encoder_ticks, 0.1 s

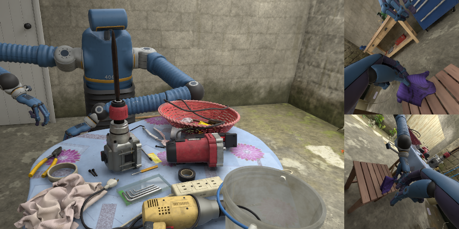R joints 61 99 -52 139 105 -33 -24, 499 -360 674, 10 15 -98, 56 81 18, 31, tips 15 19 145, 24 65 142, 7 65 142, -9 31 70. L joints 100 21 -100 115 40 -38 46, 604 -221 561, 9 -24 -96, -35 90 -26, 4, tips 15 -32 144, 24 -51 142, 6 -51 142, -9 -35 58. Torso joints 100. Camera 1753 -85 1203, -88 28 -38, 28 96 4
2745,3178,1460,3627,3238,1672,1779,31,15,19,145,24,65,142,7,65,142,-9,31,70,3187,2290,909,3354,2506,1617,2576,4,15,-32,144,24,-51,142,6,-51,142,-9,-35,58,100

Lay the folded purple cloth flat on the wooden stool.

2745,3178,1460,3627,3238,1671,1779,31,15,18,145,24,65,142,6,64,142,-9,31,70,3179,2297,908,3359,2497,1618,2575,0,16,-47,143,22,-45,140,6,-44,139,-9,-35,58,100
